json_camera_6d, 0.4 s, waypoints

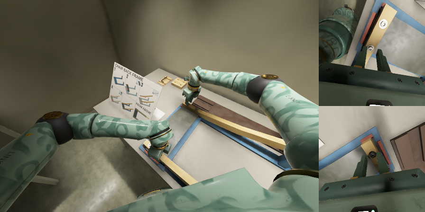R 200 -29 728, 0 66 75, 84 -41 36, 26. L 1 215 500, 1 63 77, 45 -69 56, 25. Base. Head -14 49. Camera 609, 0 -66 -75
{"right": {"position": [0.200, -0.029, 0.728], "rotation": [-0.548, -0.629, 0.552, 0.837, -0.410, 0.363], "gripper": 0.026}, "left": {"position": [0.001, 0.215, 0.500], "rotation": [-0.891, -0.348, 0.292, 0.454, -0.691, 0.563], "gripper": 0.025}, "base": [0.000, 0.000, 0.000], "head": [-0.248, 0.851]}

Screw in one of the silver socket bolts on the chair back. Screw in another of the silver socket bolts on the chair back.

{"right": {"position": [0.202, -0.029, 0.728], "rotation": [-0.960, -0.211, 0.184, 0.280, -0.722, 0.632], "gripper": 0.026}, "left": {"position": [0.003, 0.218, 0.502], "rotation": [-0.934, -0.270, 0.233, 0.357, -0.711, 0.605], "gripper": 0.025}, "base": [0.000, 0.000, 0.000], "head": [-0.249, 0.851]}
